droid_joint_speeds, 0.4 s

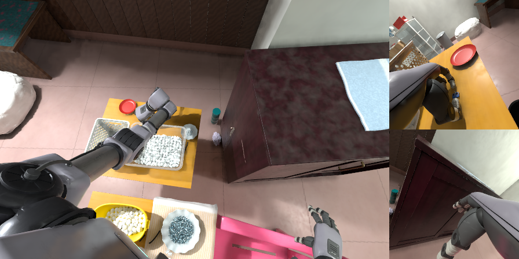R joints -30 25 132 13 -49 15, 373 -315 221, 23 7 -97, 97 9 24, 96, tips 15 -12 123, 26 105 124, 5 106 125, -16 106 122, -40 102 103. L joints 22 14 36 -15 -84 134, 375 511 -2, 0 0 -100, 74 -67 0, 13, tips 16 -27 108, 23 -66 110, 5 -43 74, -11 -40 66, -27 -38 60. Torso joints 338. Base. Head 38 69. Camera 204 35 905, 28 22 -93, 62 -79 0

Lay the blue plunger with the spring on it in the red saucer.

[0.00, 0.00, 0.00, 0.00, 0.00, 0.00, 0.00, 0.000, 0.000, 0.000, 0.000, 0.000, 0.000, 0.000, 0.000, 0.000, 0.000, 0.000, 0.000, 0.000, 0.000, 0.000, 0.00, 0.00, 0.00, 0.00, 0.00, 0.00, 0.96, 0.000, -0.009, 0.000, -0.001, 0.016, 0.000, 0.000, 0.000, 0.000, 0.000, 0.000, 0.000, 0.000, 0.000, 0.000, 0.000, 0.000, 0.000, 0.000, 0.00, 0.00]
